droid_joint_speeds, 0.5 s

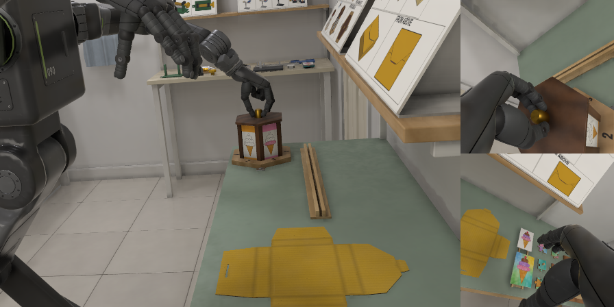R joints 82 77 -46 132 -103 102 -118, 359 -330 1163, 0 0 -100, 97 -26 0, 96, tips 15 -12 123, 21 106 124, 4 106 125, -13 107 122, -28 104 102. L joints 89 75 -107 110 48 -50 60, 468 378 919, 1 2 -100, -99 -11 -1, 14, tips 15 -32 124, 24 -61 125, 6 -62 125, -10 -43 56, -22 -42 51. Torso joints 334. Camera 523 -1019 1259, -10 95 -31, 99 7 -9

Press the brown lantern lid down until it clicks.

[0.00, 0.00, 0.00, 0.00, 0.00, 0.00, 0.00, 0.00, 0.000, 0.000, 0.000, 0.000, 0.000, 0.000, 0.000, 0.000, 0.000, 0.000, 0.000, 0.000, 0.000, 0.000, 0.000, 0.01, 0.01, 0.01, 0.01, 0.02, -0.02, -0.02, 1.00, -0.002, 0.009, 0.004, 0.000, -0.003, 0.001, -0.001, -0.005, 0.002, 0.000, 0.000, 0.000, 0.000, 0.000, 0.000, 0.001]
